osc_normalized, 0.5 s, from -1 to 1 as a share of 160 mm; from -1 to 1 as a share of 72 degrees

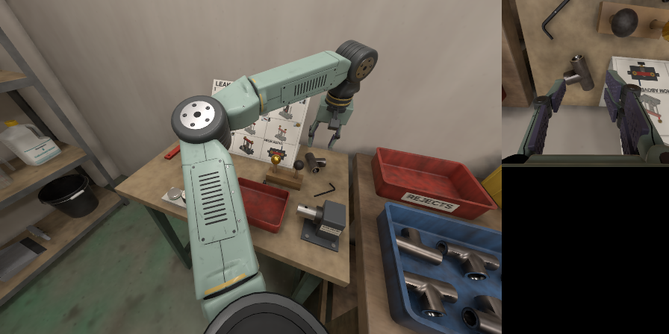R 774 -115 162, 20 1 -98, 9 100 3, 54. Base. Head 11 41. Camera 238 17 485, 74 15 -66, 20 -98 0

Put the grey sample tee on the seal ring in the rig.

[-0.058, -0.087, -0.192, -0.001, -0.123, 0.141, 0.10, 0.000, 0.000, 0.000, 0.000, 0.000]
